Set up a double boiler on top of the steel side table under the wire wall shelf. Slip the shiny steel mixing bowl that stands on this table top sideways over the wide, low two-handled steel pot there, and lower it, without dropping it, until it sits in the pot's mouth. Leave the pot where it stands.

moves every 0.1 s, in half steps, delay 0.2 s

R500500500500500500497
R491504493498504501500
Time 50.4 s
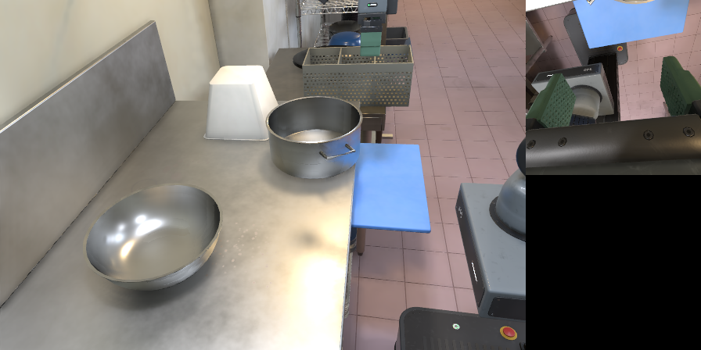C537 R553579467501600500523500597094e614530408

R479510482499510503493
R461520469498516505500
R449526459496522506496
R439532449494528506500
R428536441492532507497
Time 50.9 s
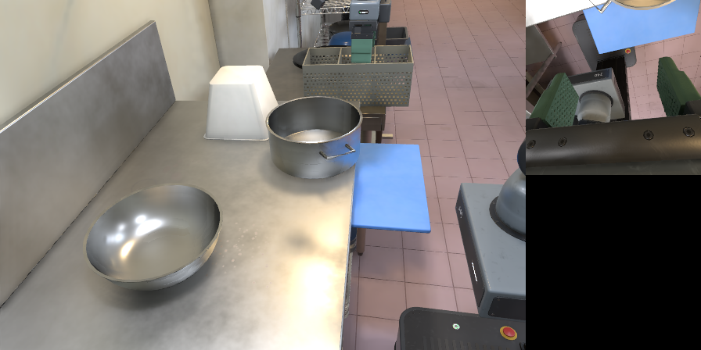C537 R546582461498600498533502594083e612531408

R421538435493534509500
R419540433493536509496
R421540435493536509500
R419542433493536511497
R420540435493536511500
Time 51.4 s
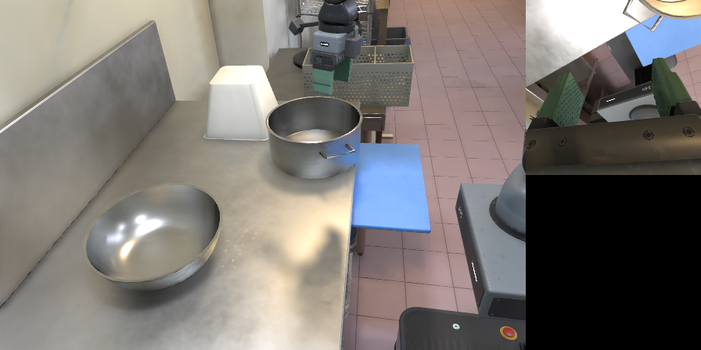C537 R527592446491599495558510581076e607532409

R419540433493536509496
R417540434493536509500
R417540434493536511497
R420540435493536511500
R420542435491536512496
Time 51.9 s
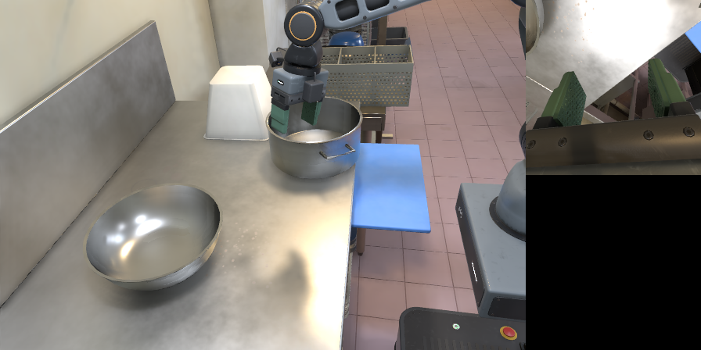C537 R504604427480598494582520554066e593535408

R418544436491536512500
R418544438493536511497
R422546443493534509500
R424552449493534509496
R435554460494530508500
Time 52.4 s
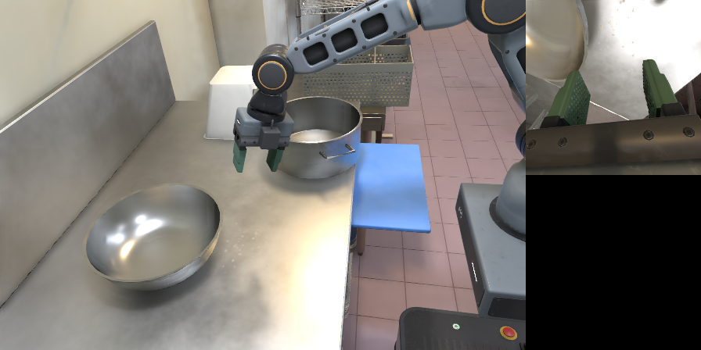C537 R484614412471595496592529527059e581541405

R446552468494526508497
R459548481496522508500
R469544490498518505500
R480530497498512505500
R492512501
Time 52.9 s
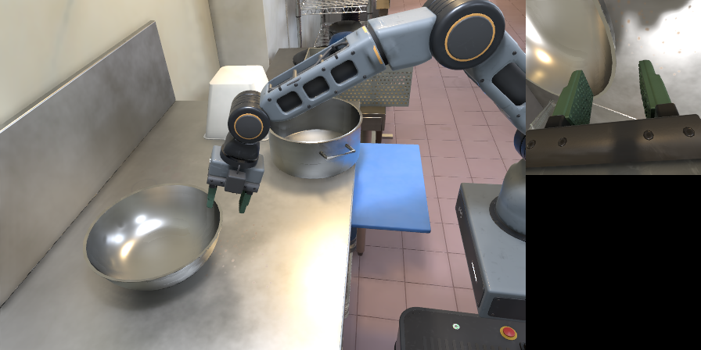C537 R469629403464593500593536500052e567553401

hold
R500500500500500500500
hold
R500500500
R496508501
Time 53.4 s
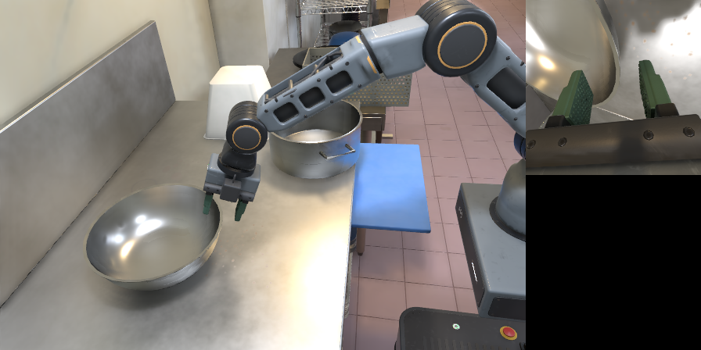C537 R468631403463593501593537498052e566553401

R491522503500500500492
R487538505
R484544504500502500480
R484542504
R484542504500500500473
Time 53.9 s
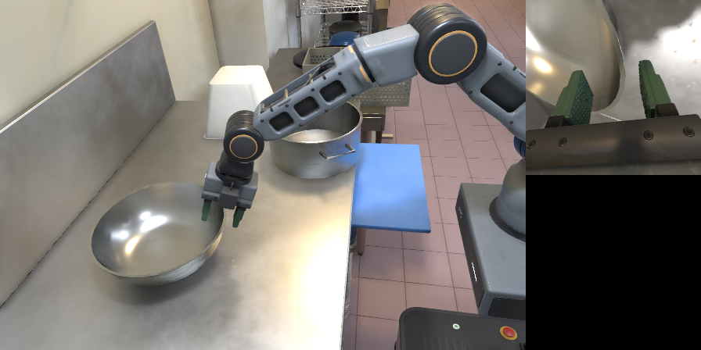C537 R466637404463593501593537498046e562558401

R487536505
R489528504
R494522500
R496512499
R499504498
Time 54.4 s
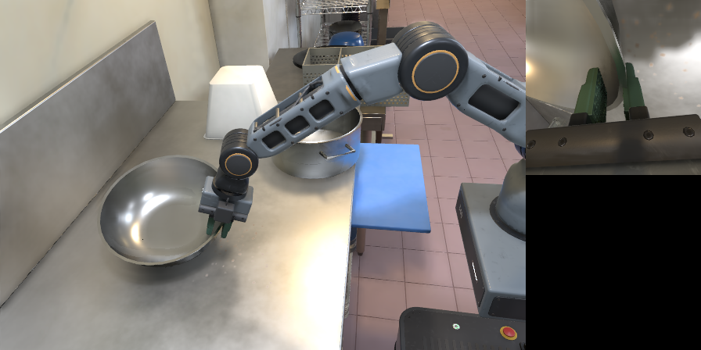C537 R463645405463593501593537497021e558563402

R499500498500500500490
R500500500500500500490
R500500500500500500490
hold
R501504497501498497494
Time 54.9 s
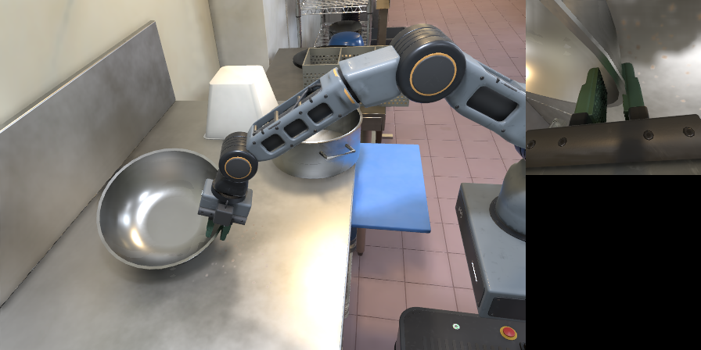C537 R462646405462592501592538496012e558563402

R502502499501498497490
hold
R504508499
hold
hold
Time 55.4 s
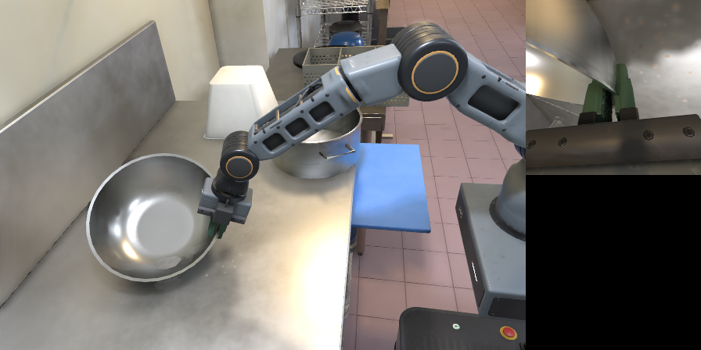C537 R462645405460592502592540497008e558563401

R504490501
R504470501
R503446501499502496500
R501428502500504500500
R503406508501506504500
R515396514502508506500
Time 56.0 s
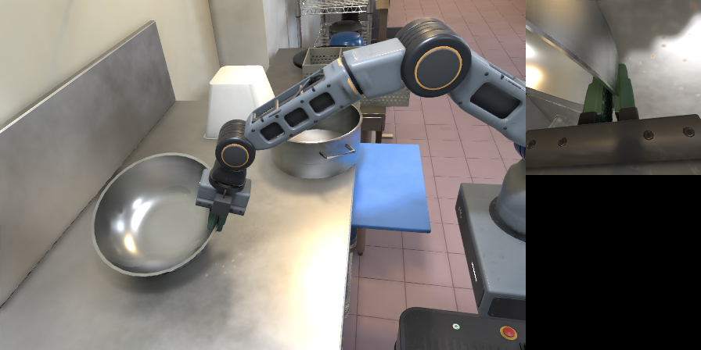C537 R463638405465594501593535496008e559561402

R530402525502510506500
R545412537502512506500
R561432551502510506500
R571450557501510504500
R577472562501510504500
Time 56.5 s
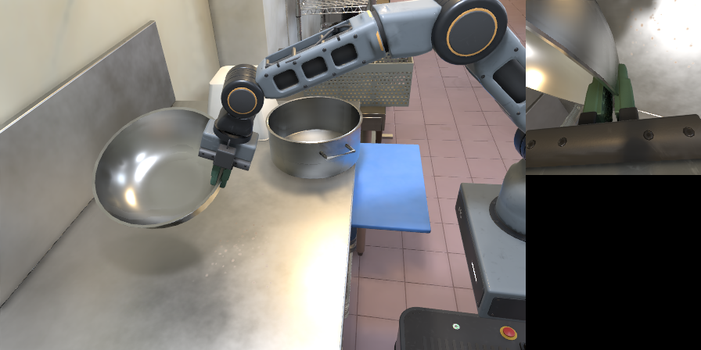C537 R472613412463593505592538488008e573547403

R575486560503510503500
R571494555503510503500
R560496549501508504500
R551498541501506502500
R542498534503506501500
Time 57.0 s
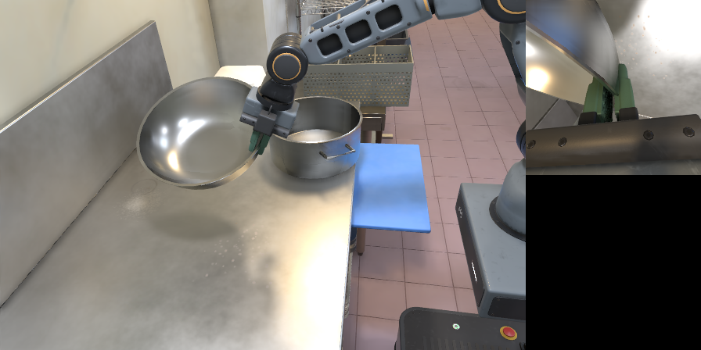C537 R491609427462592508590539480008e589537407

R524498519
hold
hold
hold
R518498515498504507500
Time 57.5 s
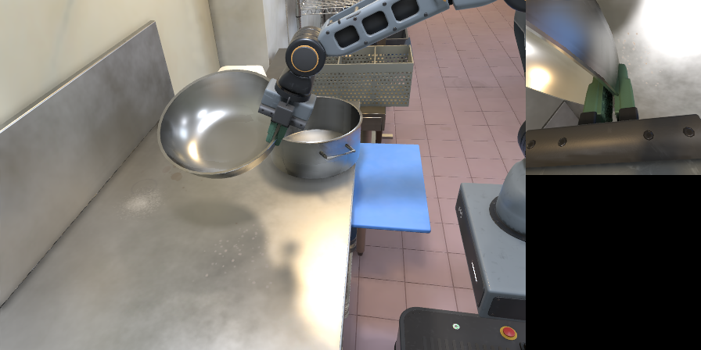C537 R497609431463592510590538477008e593535407

R539498531494506508500
R560496549491510510500
R571496557488514508500
R580496563486516509500
R586496567486516509500
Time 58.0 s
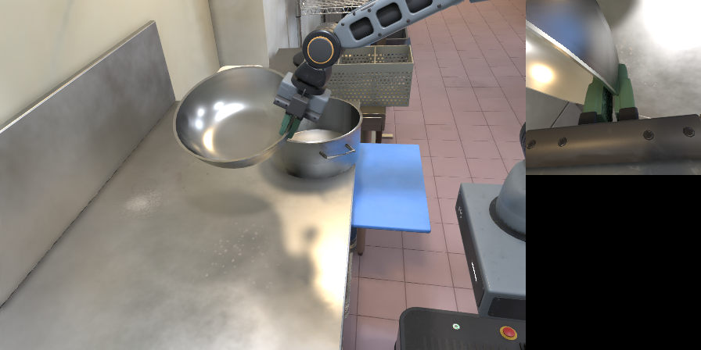C537 R506609439459591506586541470008e599533408

R589498570484516510500
R589498570484516510500
R586498567486516507500
R580498563486516507500
R569508556488514508500
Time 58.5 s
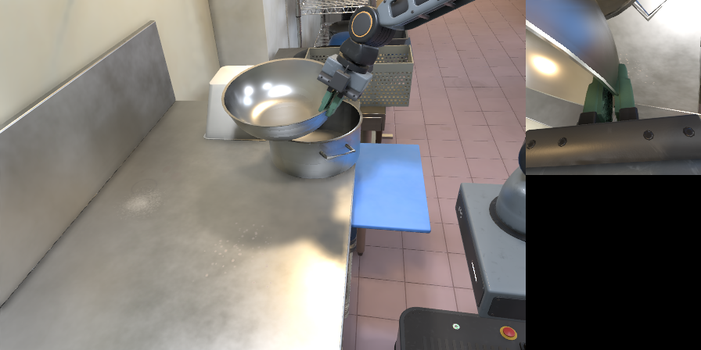C537 R532609458452588497576540449008e613530408

R558520549490512508500
R542536534493508505500
R524548521
R511550507
R503542503
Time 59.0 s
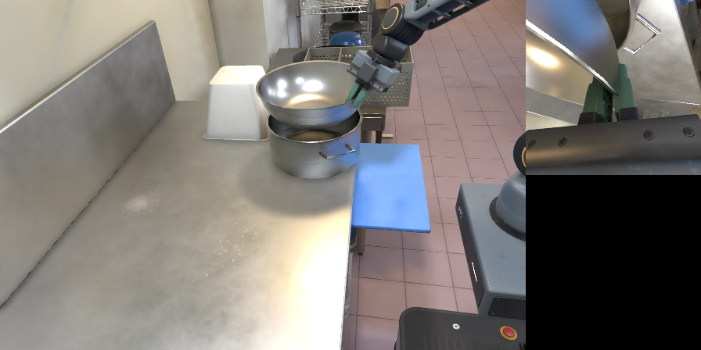C537 R545614468448585493570538439008e614531411

R500530500
R500518500
R500510500
R502506499499502503500
hold
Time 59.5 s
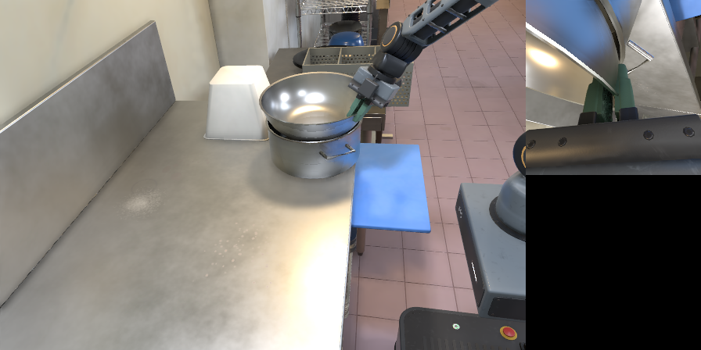C537 R545623469448585494570539440008e611532415

hold
R502502499497502499530
hold
hold
hold
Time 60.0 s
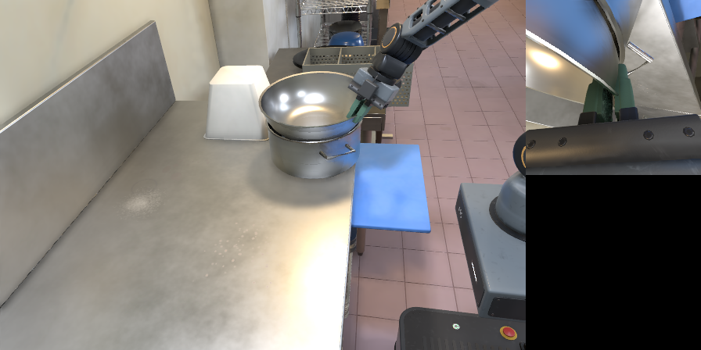C537 R545624469448585494570538440008e611532415

hold
R499498498498500501500
hold
hold
R500498500500500500514
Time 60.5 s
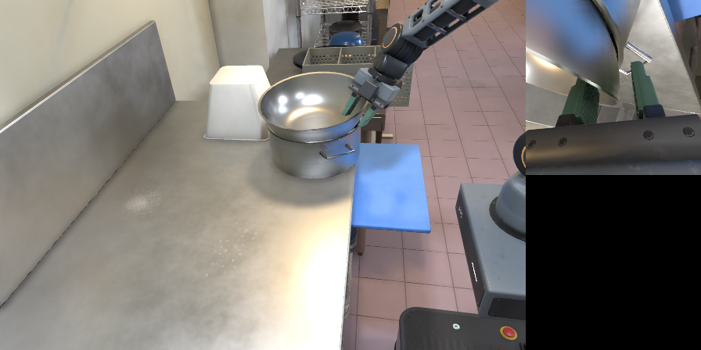C537 R546624469448585493570538439038e611532416

R509486501
R518470504500500500528
R529454504
R534444505500500500530
R537438504
R540434505500500500526
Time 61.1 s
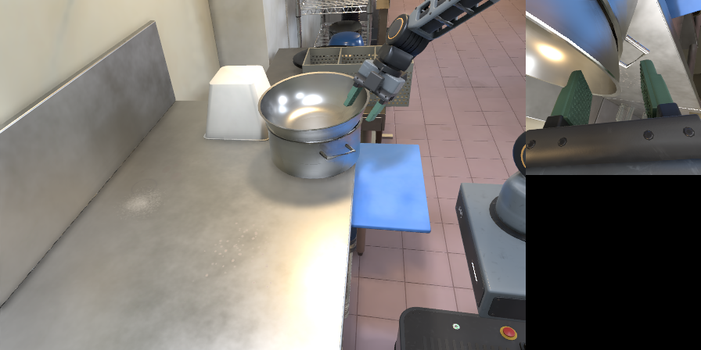C537 R549618469448585493570538439059e614531412

R538436505
R536442504
R529452504
R523462505
R511478502
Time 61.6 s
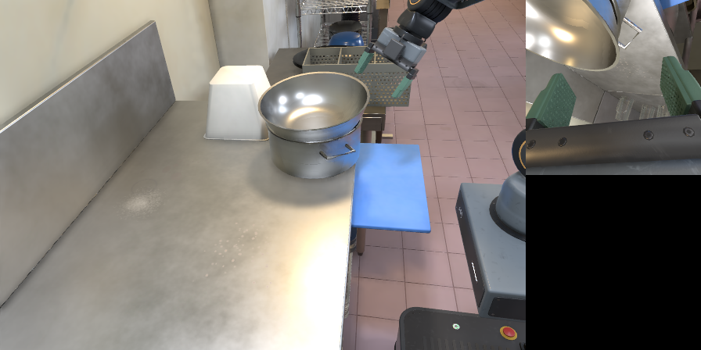C537 R559601470448585494570538439094e621530402

R504494501
hold
hold
hold
hold
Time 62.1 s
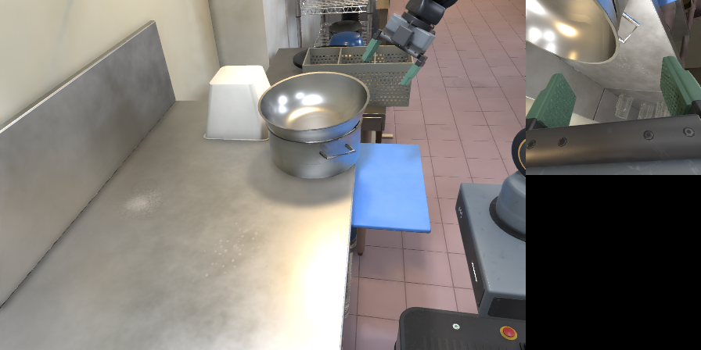C537 R562596471448585493570538439094e622530400

hold
hold
hold
hold
hold
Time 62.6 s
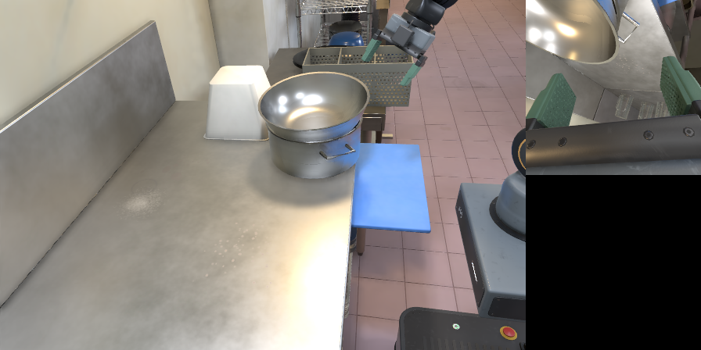C537 R562596471448585493570538439094e622530400

done
